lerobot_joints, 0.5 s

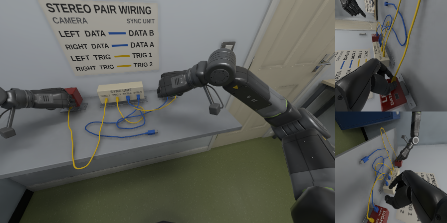R joints 82 49 -51 117 -103 66 139, 513 -122 133, 71 0 -71, 0 100 0, 10, tips 15 29 124, 15 65 125, 6 44 74, -10 40 66, -22 39 60. L joints 107 59 -102 84 126 -37 -98, 640 283 55, 74 1 -67, 0 100 0, 0, tips 17 -35 124, 16 -57 125, 6 -45 63, -10 -42 57, -22 -42 51. Torso joints 228. Base. Camera 127 -21 394, 73 -20 -65, -24 -97 3
{"right_j1.pos": 81.9, "right_j2.pos": 48.8, "right_j3.pos": -50.8, "right_j4.pos": 116.9, "right_j5.pos": -102.6, "right_j6.pos": 66.5, "right_j7.pos": 139.4, "right_grip.pos": 11, "right_thumb_x.pos": 15.4, "right_thumb_y.pos": 28.8, "right_thumb_z.pos": 124.3, "right_index_x.pos": 15.4, "right_index_y.pos": 65.0, "right_index_z.pos": 125.4, "right_middle_x.pos": 6.1, "right_middle_y.pos": 43.6, "right_middle_z.pos": 73.8, "right_ring_x.pos": -10.0, "right_ring_y.pos": 40.3, "right_ring_z.pos": 65.8, "right_little_x.pos": -21.5, "right_little_y.pos": 38.8, "right_little_z.pos": 59.6, "left_j1.pos": 106.9, "left_j2.pos": 58.8, "left_j3.pos": -102.0, "left_j4.pos": 83.8, "left_j5.pos": 126.1, "left_j6.pos": -36.7, "left_j7.pos": -98.1, "left_grip.pos": 0, "left_thumb_x.pos": 17.5, "left_thumb_y.pos": -35.3, "left_thumb_z.pos": 123.8, "left_index_x.pos": 16.0, "left_index_y.pos": -56.7, "left_index_z.pos": 124.8, "left_middle_x.pos": 6.2, "left_middle_y.pos": -44.9, "left_middle_z.pos": 62.7, "left_ring_x.pos": -10.2, "left_ring_y.pos": -41.6, "left_ring_z.pos": 56.7, "left_little_x.pos": -21.6, "left_little_y.pos": -41.6, "left_little_z.pos": 50.9, "t1.pos": 228.4, "forward.pos": 0.0, "left.pos": 0.0, "turn_left.pos": 0.0}

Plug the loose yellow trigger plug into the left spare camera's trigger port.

{"right_j1.pos": 81.5, "right_j2.pos": 48.8, "right_j3.pos": -51.0, "right_j4.pos": 116.8, "right_j5.pos": -102.8, "right_j6.pos": 66.2, "right_j7.pos": 139.2, "right_grip.pos": 10, "right_thumb_x.pos": 15.5, "right_thumb_y.pos": 28.9, "right_thumb_z.pos": 124.3, "right_index_x.pos": 15.3, "right_index_y.pos": 64.7, "right_index_z.pos": 125.3, "right_middle_x.pos": 6.0, "right_middle_y.pos": 43.8, "right_middle_z.pos": 73.9, "right_ring_x.pos": -10.0, "right_ring_y.pos": 40.2, "right_ring_z.pos": 65.5, "right_little_x.pos": -21.3, "right_little_y.pos": 38.7, "right_little_z.pos": 59.7, "left_j1.pos": 107.1, "left_j2.pos": 58.3, "left_j3.pos": -103.1, "left_j4.pos": 82.9, "left_j5.pos": 127.5, "left_j6.pos": -35.7, "left_j7.pos": -99.5, "left_grip.pos": 0, "left_thumb_x.pos": 19.3, "left_thumb_y.pos": -68.6, "left_thumb_z.pos": 107.8, "left_index_x.pos": 23.0, "left_index_y.pos": -25.8, "left_index_z.pos": 107.9, "left_middle_x.pos": 6.2, "left_middle_y.pos": -45.1, "left_middle_z.pos": 62.4, "left_ring_x.pos": -10.2, "left_ring_y.pos": -43.6, "left_ring_z.pos": 55.7, "left_little_x.pos": -21.3, "left_little_y.pos": -41.8, "left_little_z.pos": 50.7, "t1.pos": 230.3, "forward.pos": 0.2, "left.pos": 0.0, "turn_left.pos": 0.0}
